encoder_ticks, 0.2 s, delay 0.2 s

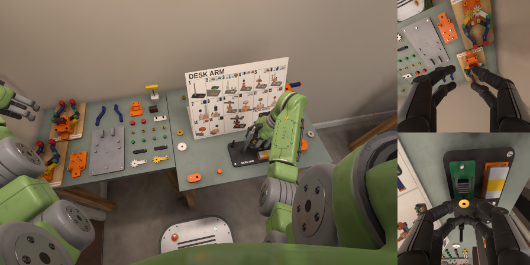R joints 28 -23 64 56 147 132 -72, 418 -307 47, 1 28 -96, -100 3 0, 15, tips 18 -15 147, 18 16 147, -18 6 143, -18 -6 143. L joints 33 28 59 24 138 134 -11, 577 485 254, 16 -6 -99, 34 94 0, 30, tips 18 23 147, 18 -23 146, -18 -22 146, -18 23 147. Torso joints 756. Base. Camera 98 -12 786, 48 -9 -87, -19 -98 0
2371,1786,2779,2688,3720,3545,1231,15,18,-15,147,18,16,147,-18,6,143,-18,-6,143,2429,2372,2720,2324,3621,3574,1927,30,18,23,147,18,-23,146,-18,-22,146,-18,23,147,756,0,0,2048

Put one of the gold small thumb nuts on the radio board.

2382,1764,2730,2784,3776,3487,1484,0,18,-5,143,22,-1,140,-18,2,141,-18,-1,141,2429,2373,2719,2324,3621,3573,1927,31,18,23,147,18,-24,147,-18,-22,146,-18,22,146,756,0,0,2048
